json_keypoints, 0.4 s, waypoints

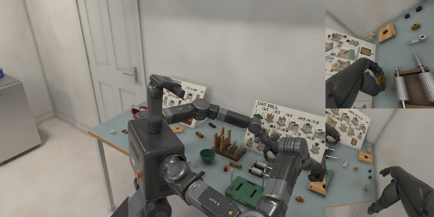R 460 -381 272, 0 0 -100, 100 0 0, 96, tips 15 -12 123, 23 106 124, 6 106 125, -10 40 71, -22 38 63. L 667 -4 37, 0 0 -100, -76 65 0, 20, tips 15 -28 124, 24 -63 126, 6 -63 125, -10 -43 56, -22 -42 51. Base. Camera -252 -918 991, 28 84 -46, 94 -35 -6
{"right": {"points": [459.0, -380.9, 391.7, 401.5, -380.8, 271.5, 517.5, -380.3, 272.0], "thumb": [15.1, -11.9, 123.0], "index": [23.3, 105.8, 124.2], "middle": [6.2, 106.4, 125.5], "ring": [-10.2, 39.8, 70.5], "little": [-21.6, 38.5, 63.0]}, "left": {"points": [666.2, -4.1, 156.9, 651.2, 9.1, 36.9, 681.9, -16.8, 36.9], "thumb": [14.6, -27.5, 124.3], "index": [24.0, -62.6, 125.7], "middle": [6.1, -62.8, 125.1], "ring": [-9.8, -43.4, 55.5], "little": [-21.8, -41.8, 51.0]}, "base": [0.0, 0.0, 0.000]}

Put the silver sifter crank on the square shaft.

{"right": {"points": [474.6, -366.5, 389.4, 430.5, -360.9, 269.3, 519.5, -371.0, 269.5], "thumb": [15.3, 6.1, 124.6], "index": [24.2, 85.4, 125.4], "middle": [6.1, 89.2, 125.4], "ring": [-9.5, 40.0, 66.1], "little": [-21.3, 39.3, 59.2]}, "left": {"points": [663.7, -1.1, 188.1, 654.3, 7.4, 68.1, 673.9, -9.2, 68.2], "thumb": [15.8, -37.2, 121.9], "index": [22.9, -55.9, 123.6], "middle": [5.9, -58.8, 124.2], "ring": [-9.9, -43.6, 55.3], "little": [-21.5, -41.7, 51.0]}, "base": [-0.1, 0.1, 0.000]}
